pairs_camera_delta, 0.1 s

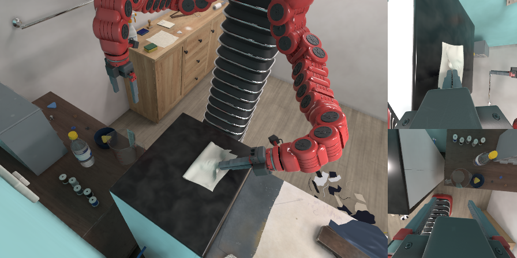R -240 -123 775, -7 63 77, -84 -45 29, 80. L 92 114 682, -85 20 49, -47 -70 -54, 2. Camera 1102, 7 -63 -77

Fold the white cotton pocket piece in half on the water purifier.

R: position x=+0 y=+0 z=+0 | L: position x=+3 y=+2 z=-1 rotation rx=-0.2 ry=+1.9 rz=+2.3 grip=-2
